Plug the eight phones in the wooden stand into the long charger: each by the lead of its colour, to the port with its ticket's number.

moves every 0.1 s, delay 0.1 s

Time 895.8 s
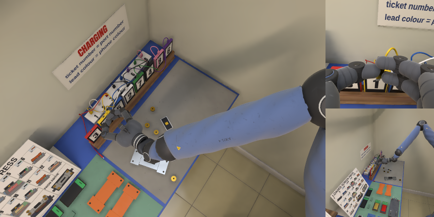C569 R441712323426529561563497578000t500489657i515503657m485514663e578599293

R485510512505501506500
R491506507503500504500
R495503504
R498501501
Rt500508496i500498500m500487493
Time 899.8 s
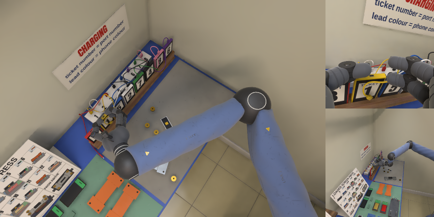C569 R440712323450537578578479559025t500475658i515523660m485523660e574651311

R506485500482493491500
R506485500479491490500
R507483501477490490500
R506483502477490491500
R505485502480491492500
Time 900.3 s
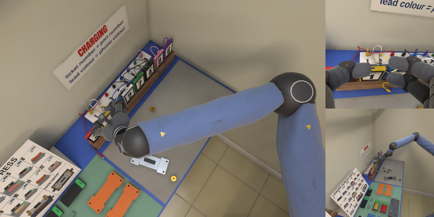C569 R443706323449569552566492575025t500475659i515523660m485523660e589629309

R503488501485493494500
R502492500491495497500
R502495500
R502496500498499499500
hold
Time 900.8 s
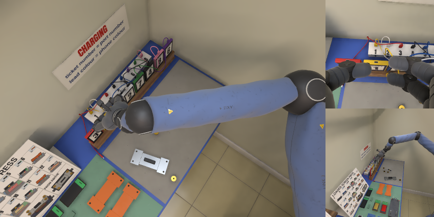C569 R443703323450579537559500581025t500475659i515523660m485523660e593628309

R501498499500500500500
R503499499t500496500i500505500m500505500
R510501497500500500500
R519504495
R533510492499500499500e524492498
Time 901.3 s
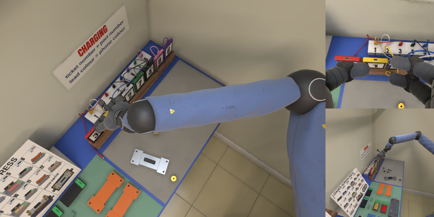C569 R447704323451579537559500580033t500472659i515527660m485527660e597626308

R543517491498500497500t500499500e531490497
R544528495497500496500
R539537500496500495500
R531543505496500495500
R525542507496500495500
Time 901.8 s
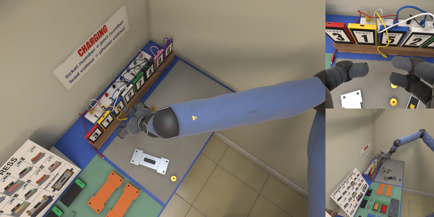C569 R468721321456584533559500580035t500471659i515528660m485528660e610621307

R517531506497500496500
R511518504498500497500
R506507501
hold
hold
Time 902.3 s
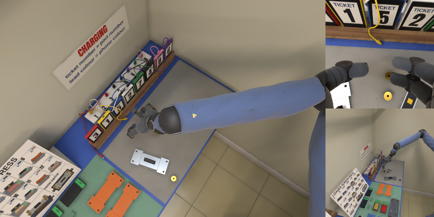C569 R473732323460587530559500580035t500471659i515528660m485528660e610622307

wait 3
R501498500
R500498500
hold
hold
R501498499500500501500t500501500i500499500m500499500
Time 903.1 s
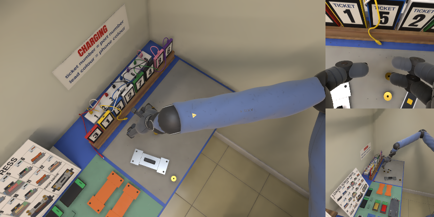C569 R472732324460587530559500580035t500471659i515528660m485528660e610622307

R499500499502500504500
R496504499506500507500t500503499i500498499m500497499
R491510499510500513500t500501500i500499500m500499500
R486513499514499519500t500502499i500498499m500498499
R484515499515499521500t500503499i500497499m500497499
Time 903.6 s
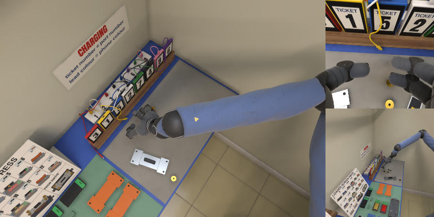C569 R469735324448577538559500581031t500473658i515526660m485526660e612624308

R484514500514500521500t500499500i500500501m500499500e500523508
R485513501513500520500t500501500i500499500m500499500e499530510
R487510503512500517500t500501501i500498501m500499501
R489508504511500515500t500501500i500499500m500499500
R490508504510500514500t500503499i500498499m500497499
